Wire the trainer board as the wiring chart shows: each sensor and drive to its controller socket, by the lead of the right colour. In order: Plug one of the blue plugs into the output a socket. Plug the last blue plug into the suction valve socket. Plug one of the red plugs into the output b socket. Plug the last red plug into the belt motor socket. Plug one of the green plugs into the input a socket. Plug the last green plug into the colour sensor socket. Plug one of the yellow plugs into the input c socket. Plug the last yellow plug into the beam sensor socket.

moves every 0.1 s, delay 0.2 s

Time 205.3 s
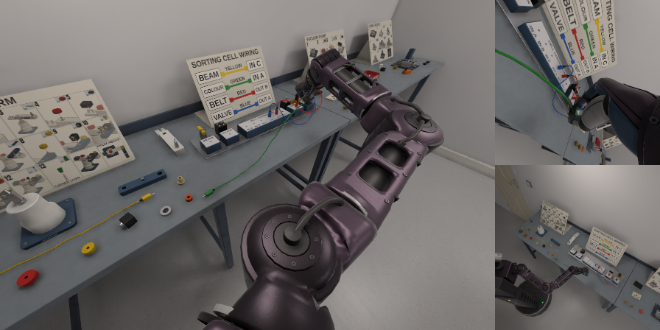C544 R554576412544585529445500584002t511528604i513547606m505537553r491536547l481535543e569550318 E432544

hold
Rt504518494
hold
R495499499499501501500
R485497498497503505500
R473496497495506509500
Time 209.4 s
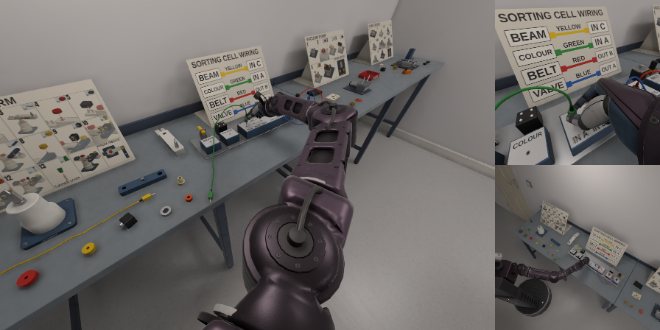C544 R500601427430571510514500599002t514528604i514548606m505537553r491536547l481535543e547556336 E432544

R500505498503500500500
R499505498
R498505498t505518494i500481492
hold
R499503499
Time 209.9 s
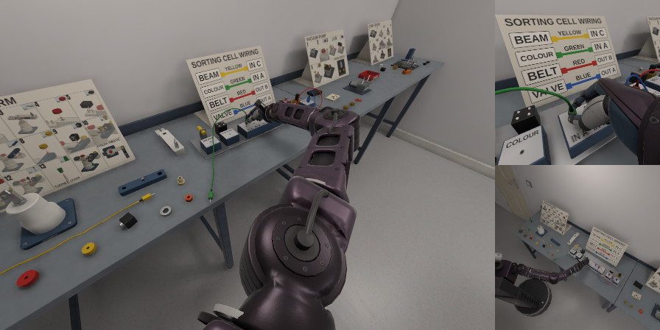C544 R500604427429569517514490598001t512528604i516548606m505537553r491536547l481535543e549558336 E432544

hold
Rt506519493i502483493
hold
R498501498
R498497498
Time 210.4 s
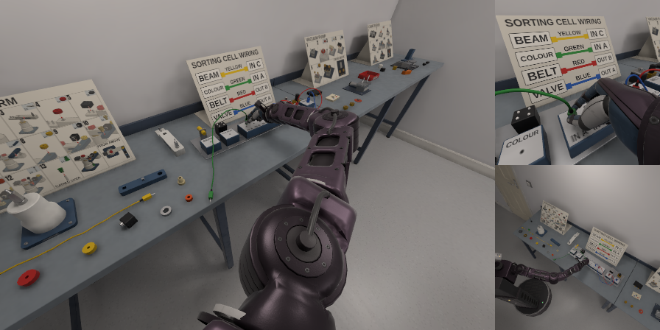C544 R500604427429568517514490598003t513527605i515546606m505537553r491536547l481535543e548559336 E432544

R498494499497500499500
R498492499492500500500t505520492i501483492
R497493498491500500500
R498496498494500499500
Rt503518493
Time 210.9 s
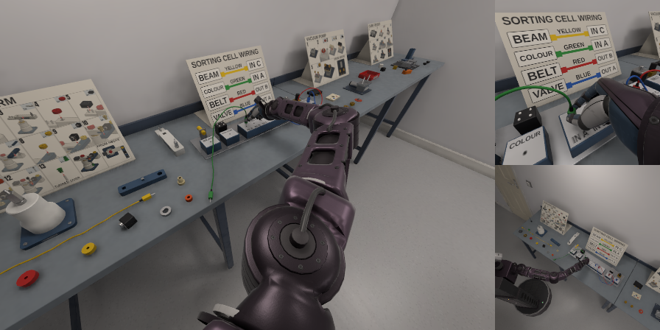C544 R500602427430570512514498599002t515528604i514548606m505537553r491536547l481535543e547556336 E432544

hold
Rt500517494
hold
hold
hold
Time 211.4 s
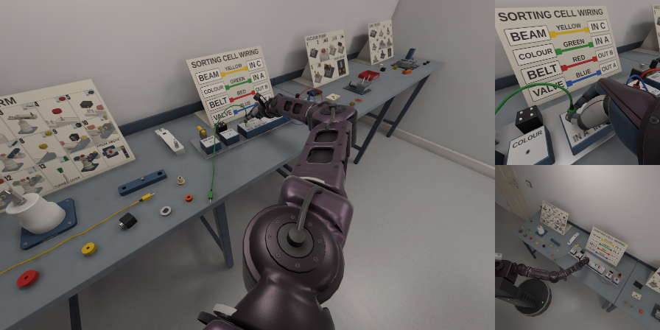C544 R500602427430571510514500599002t517528604i513548606m505537553r491536547l481535543e547556336 E432544

R499500498504500500500
R500501499509500499500t499517494i503483493
R501501499511500498500
R501501499509500498500t499516494
R499500498506500499500
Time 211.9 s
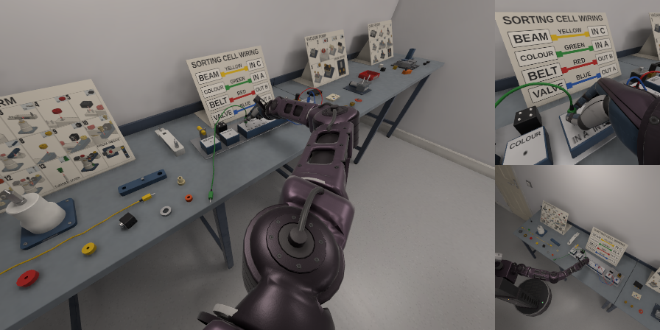C544 R500602427431570517514490599002t515528604i513548606m505537553r491536547l481535543e548556336 E432544

Ri503484493
Rt500515495
hold
hold
hold
